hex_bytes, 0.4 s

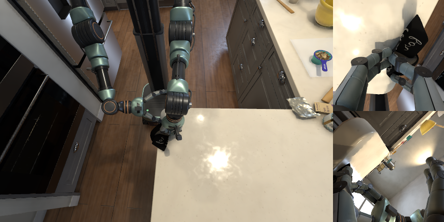R -70 611 352, 96 27 12, 8 -64 76, 126, tips 0 -75 146, 12 74 147, -12 74 147. L -35 636 234, -14 99 -3, -97 -14 -21, 0, tips 0 9 145, 12 -2 148, -12 -4 146. Camera 1586, -8 88 47, 100 9 0

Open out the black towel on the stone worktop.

80080080080080080000080080080080080080080080080081A8BE82580581174CFFF800800800800800800800800800
